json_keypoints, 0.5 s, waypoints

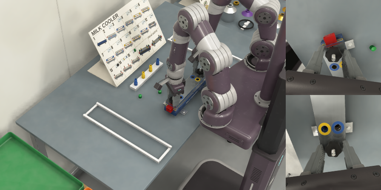R 299 -118 83, 1 0 -100, 100 8 1, 43. L 299 113 83, 0 0 -100, 86 -50 0, 43. Base. Camera -336 1187 1445, 41 -55 -73, -80 -60 0
{"right": {"points": [298.0, -117.5, 202.6, 267.6, -120.0, 82.4, 330.4, -115.0, 82.9]}, "left": {"points": [299.3, 113.0, 202.7, 326.4, 97.1, 82.6, 272.0, 129.0, 82.7]}, "base": [0.0, 0.0, 0.000]}

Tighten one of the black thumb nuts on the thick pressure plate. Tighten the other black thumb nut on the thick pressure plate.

{"right": {"points": [298.9, -117.8, 202.1, 287.0, -146.2, 81.9, 311.1, -88.0, 82.3]}, "left": {"points": [300.0, 113.2, 202.2, 326.5, 129.9, 82.2, 273.3, 96.2, 82.3]}, "base": [0.0, -0.1, 0.000]}
